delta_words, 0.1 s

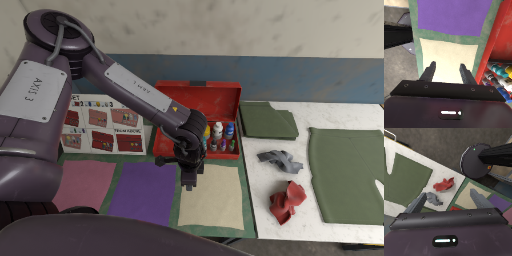R 415 347 74, -2 100 1, -88 -1 -47, 110. L -9 590 232, 0 100 0, 4 0 100, 60. Base. Head 17 52. Camera 758, 0 79 62, 100 0 0

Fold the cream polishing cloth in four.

R right 3 down 6 away 3 tipaway 2 cw 1 tipleft 2 L right 0 tipaway 0 B500500500 E500500
